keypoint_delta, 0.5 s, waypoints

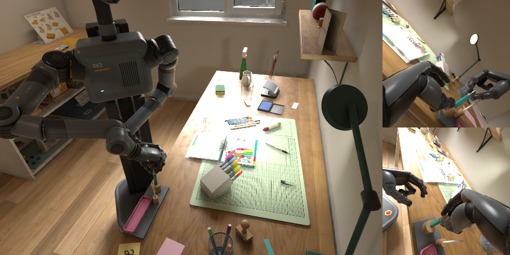R -187 727 717, 1 100 -2, 91 0 41, 4, tips 17 36 123, 24 57 125, 6 56 124, -13 42 57. L -204 773 819, 21 0 -98, -98 1 -21, 40, tips 17 -19 123, 26 -75 125, 6 -75 124, -13 -40 67. Base. Camera 863, -3 59 81, 100 5 0

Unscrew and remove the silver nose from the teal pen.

R500500500521500494481500513t504523491i499487495m500490495r500500500 L500500500505500501496500499t499500500i500500500m500500500r500500500 B500500500
